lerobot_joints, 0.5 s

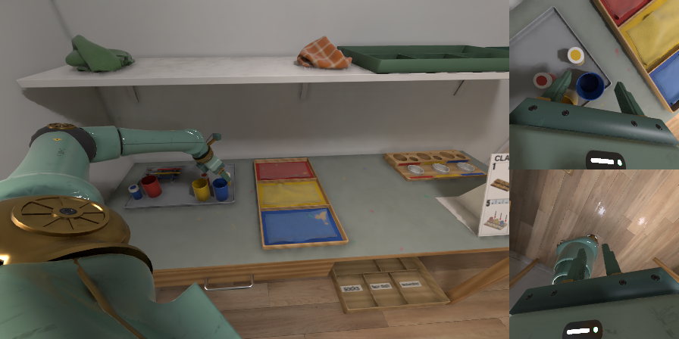R joints 40 59 -49 127 102 -119 97, 361 -271 143, 5 0 -100, 0 -100 0, 30. L joints 53 83 -69 88 99 -51 13, 464 545 131, 42 -4 -91, -9 -100 0, 80. Torso joints 380. Base. Head 41 39. Camera 116 57 628, 58 51 -63, 66 -75 0
{"right_j1.pos": 40.3, "right_j2.pos": 58.7, "right_j3.pos": -49.2, "right_j4.pos": 127.4, "right_j5.pos": 102.1, "right_j6.pos": -119.0, "right_j7.pos": 96.9, "right_grip.pos": 27, "left_j1.pos": 53.0, "left_j2.pos": 83.2, "left_j3.pos": -69.0, "left_j4.pos": 88.4, "left_j5.pos": 99.3, "left_j6.pos": -51.2, "left_j7.pos": 13.5, "left_grip.pos": 73, "t1.pos": 379.9, "forward.pos": 0.0, "left.pos": 0.0, "turn_left.pos": 0.0, "pan.pos": 41.4, "tilt.pos": 39.1}

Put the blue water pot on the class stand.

{"right_j1.pos": 40.3, "right_j2.pos": 58.7, "right_j3.pos": -49.2, "right_j4.pos": 127.5, "right_j5.pos": 102.1, "right_j6.pos": -118.9, "right_j7.pos": 96.9, "right_grip.pos": 27, "left_j1.pos": 53.0, "left_j2.pos": 83.2, "left_j3.pos": -69.0, "left_j4.pos": 88.4, "left_j5.pos": 99.3, "left_j6.pos": -51.2, "left_j7.pos": 13.5, "left_grip.pos": 73, "t1.pos": 379.9, "forward.pos": -6.9, "left.pos": 5.8, "turn_left.pos": 0.0, "pan.pos": 41.3, "tilt.pos": 39.1}
